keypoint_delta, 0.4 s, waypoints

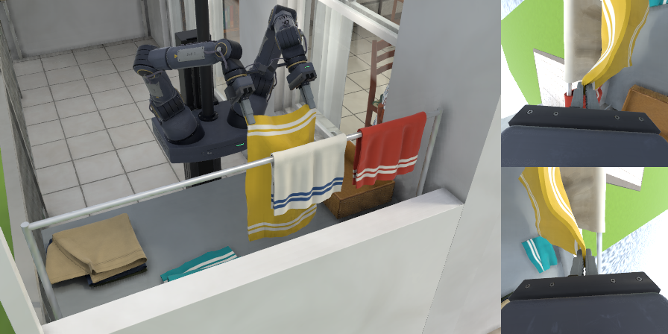R -3 814 1301, 30 70 -64, 30 -71 -63, 4. L 184 813 1389, 30 70 -64, -30 71 64, 4. Base. Camera 2143, 0 60 80, 100 0 0

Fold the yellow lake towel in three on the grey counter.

R500500499500504505503498499 L500500501501497496498503502
